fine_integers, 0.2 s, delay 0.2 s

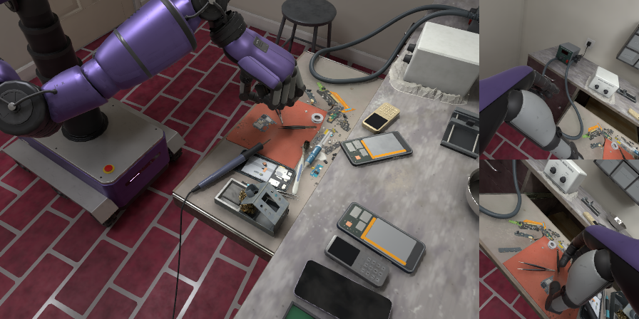R 870 115 63, 5 2 -100, 95 30 5, 25, tips 29 46 196, 29 118 198, 11 76 130, -17 70 115, -37 68 104. L 740 506 269, 56 -56 -61, -67 -74 7, 168, tips 26 18 216, 37 -182 218, 7 -183 219, -22 -184 213, -49 -181 180. Camera 1205 -576 743, -33 54 -78, 84 55 2
86975,11509,6331,18436,25060,701,2494,2892,4593,19551,2925,11823,19811,1062,7591,13012,-1717,6993,11526,-3705,6845,10405,74024,50650,26859,23733,-8675,11197,16800,2620,1848,21620,3688,-18234,21832,698,-18292,21925,-2194,-18397,21275,-4914,-18074,18003

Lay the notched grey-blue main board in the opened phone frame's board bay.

86423,8335,6785,21977,22725,1005,2469,2901,4619,19627,2918,11823,19803,1048,7603,12995,-1708,6973,11481,-3736,6854,10434,74021,50685,26846,23760,-8662,11210,16800,2619,1848,21620,3688,-18234,21832,698,-18293,21925,-2195,-18398,21274,-4914,-18073,18003
